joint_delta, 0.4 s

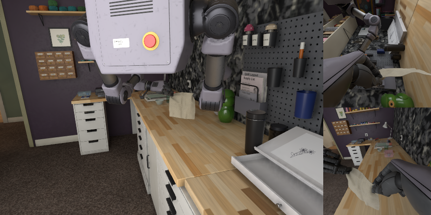R joints 28 -5 91 38 -87 6, 589 -76 254, -20 61 -77, 95 31 0, 0, tips 14 40 126, 21 51 126, 5 48 126, -12 41 59, -27 39 53. L joints 31 6 77 86 -93 -125, 584 72 252, 49 -71 -50, 62 69 -37, 0, tips 14 -41 125, 21 -52 126, 5 -50 126, -12 -41 59, -27 -39 54. Torso joints 592. Base. Camera -599 -238 495, 92 29 -26, 29 -96 -4

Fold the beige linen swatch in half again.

R498499502500501501500t501511497i499493497m500495497r500500500l500500500 L499500501500500500500t501491497i499507497m500504498r500500500l500500500 B554444630
